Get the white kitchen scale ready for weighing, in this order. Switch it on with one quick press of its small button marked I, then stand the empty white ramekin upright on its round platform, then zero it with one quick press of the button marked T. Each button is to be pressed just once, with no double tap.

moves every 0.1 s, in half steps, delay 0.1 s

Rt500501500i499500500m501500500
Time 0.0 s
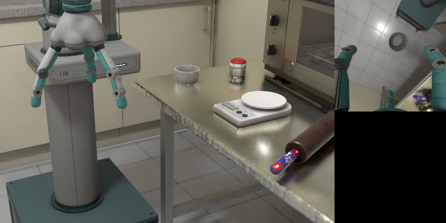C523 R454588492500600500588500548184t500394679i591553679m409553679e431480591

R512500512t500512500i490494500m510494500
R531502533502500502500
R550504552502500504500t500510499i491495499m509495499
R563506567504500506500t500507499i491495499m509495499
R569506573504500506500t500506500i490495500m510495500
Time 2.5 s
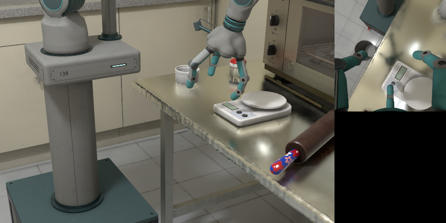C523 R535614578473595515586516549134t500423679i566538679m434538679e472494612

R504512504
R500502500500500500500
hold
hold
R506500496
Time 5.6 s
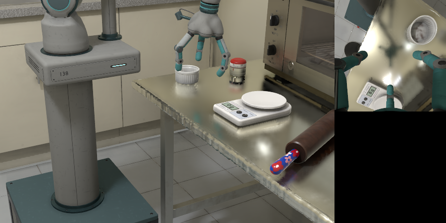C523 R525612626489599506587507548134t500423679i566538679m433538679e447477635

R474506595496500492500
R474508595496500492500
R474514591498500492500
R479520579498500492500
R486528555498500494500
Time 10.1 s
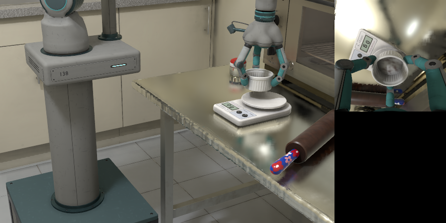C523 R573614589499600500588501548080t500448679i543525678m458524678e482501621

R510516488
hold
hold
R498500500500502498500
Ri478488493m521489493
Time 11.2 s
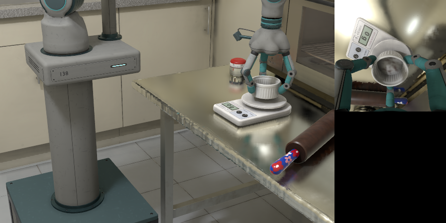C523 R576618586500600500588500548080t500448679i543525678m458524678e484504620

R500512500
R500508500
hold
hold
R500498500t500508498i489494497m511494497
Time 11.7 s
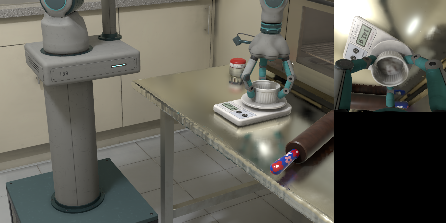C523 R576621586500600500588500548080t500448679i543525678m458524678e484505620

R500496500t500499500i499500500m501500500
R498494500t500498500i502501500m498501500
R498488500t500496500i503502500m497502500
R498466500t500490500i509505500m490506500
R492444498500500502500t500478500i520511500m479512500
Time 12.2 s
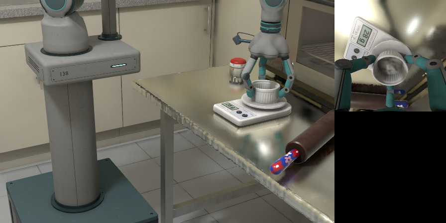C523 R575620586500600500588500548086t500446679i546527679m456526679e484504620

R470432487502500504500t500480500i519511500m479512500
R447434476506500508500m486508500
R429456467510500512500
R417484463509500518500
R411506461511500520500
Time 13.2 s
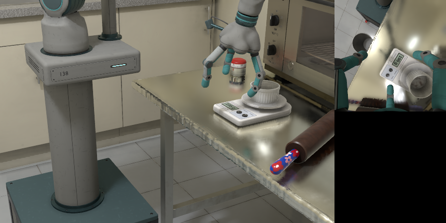C523 R542611572477596514586513549134t500423679i566538679m434539679e475497610

R500522498504500506500
hold
hold
hold
R500514500
R500530498
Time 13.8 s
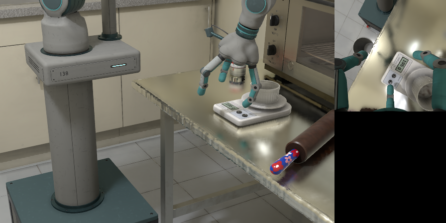C523 R542615572474595516586515549134t500423679i566538679m434539679e478500609

R500534500
R502526500
R500516500
R498502500
R496480500
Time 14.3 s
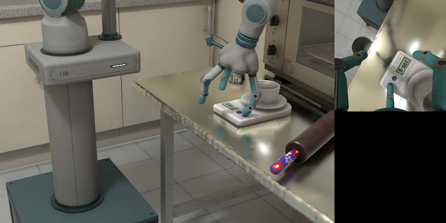C523 R542622571474595516586515549133t500423679i566538679m435538679e480503608

R496452500
R492430496498500498500
R486422493494500492500
R478426493492500488500
R476436495490500488500
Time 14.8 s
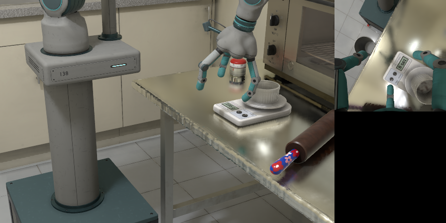C523 R540607570478597513587513548134t500423679i566538679m434539679e469492611

R478452495492500490500
R484466495494500492500
R490482498496500496500
hold
hold
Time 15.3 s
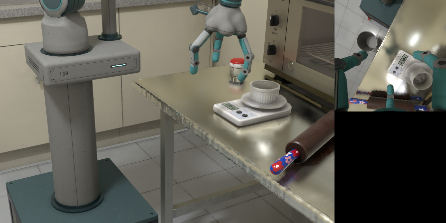C523 R536597569487599508587508548134t500423679i566538679m434539679e461485614

hold
hold
hold
hold
hold
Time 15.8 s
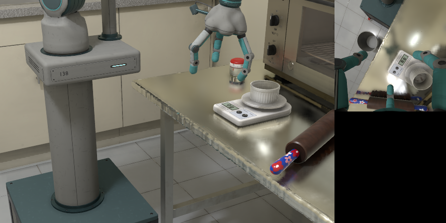C523 R536597569486599508587508548134t500423679i566538679m434539679e461485614

hold
hold
hold
hold
hold
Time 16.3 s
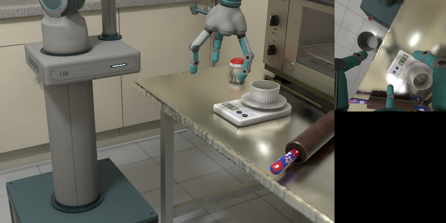C523 R536597569486599508587509548134t500423679i566538679m434539679e461485614

done
